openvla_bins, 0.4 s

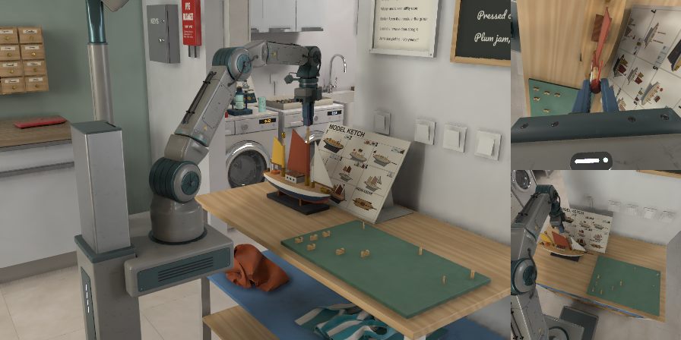R 185 -170 1832, 2 97 25, 61 -21 76, 15. Camera 671, 0 -96 -28

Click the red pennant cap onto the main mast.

128 134 129 128 128 128 0
